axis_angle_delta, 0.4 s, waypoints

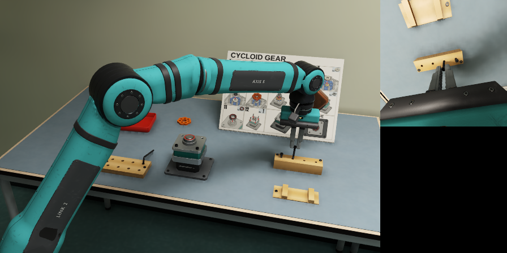R 585 -722 91, 0 0 -100, 10 99 0, 9. Camera -499 -557 749, 86 14 -49, 15 -99 -1

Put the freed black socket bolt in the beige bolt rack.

position: 0.1 0.0 -0.2; rotation: -0.26 -0.67 0.70 0.1; gripper: 0.0
